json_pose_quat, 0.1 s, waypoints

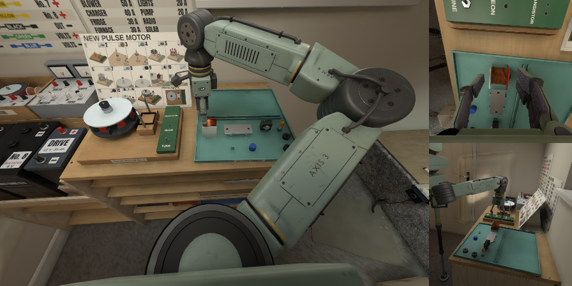R 656 12 109, -1 0 -100, 100 6 -1, 64. Base. Head -3 52. Camera 231 -5 468, 62 -4 -78, -6 -100 0
{"arm": {"position": [0.656, 0.012, 0.109], "rotation": [0.003, -0.686, -0.728, 0.001], "gripper": 0.064}, "base": [0.000, 0.000, 0.000], "head": [-0.057, 0.901]}

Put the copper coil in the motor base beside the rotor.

{"arm": {"position": [0.655, -0.002, 0.102], "rotation": [0.001, -0.705, -0.709, 0.003]}, "base": [0.000, 0.001, 0.000], "head": [-0.055, 0.899]}
